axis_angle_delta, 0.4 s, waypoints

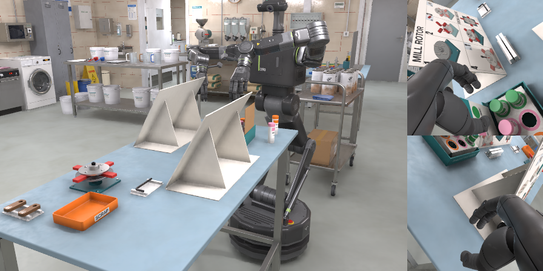R 359 -233 991, 0 1 -100, 78 63 0, 45, tips 15 17 124, 24 78 125, 6 77 125, -10 40 66, -22 39 60. L 560 123 1067, 0 0 -100, -95 -32 0, 46, tips 15 -16 124, 23 -77 125, 6 -78 126, -10 -40 66, -21 -39 60. Base. Camera 1825 1023 1380, -72 -62 -30, -65 76 -1

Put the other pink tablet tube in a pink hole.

right position: 0.0 0.0 0.0; rotation: -0.93 -0.38 0.04 0.1; gripper: 4.6; thumb: 0.0 0.0 0.0; index: 0.0 0.0 0.0; middle: 0.0 0.1 0.0; ring: 0.0 0.0 0.0; little: 0.0 0.0 0.0
left position: -7.9 9.3 -0.1; rotation: 0.07 1.00 -0.02 0.2; thumb: 0.0 0.0 0.0; index: 0.0 0.0 0.0; middle: 0.0 0.0 0.0; ring: 0.0 0.0 0.0; little: 0.0 0.0 0.0
base: 0.0 0.0 0.0
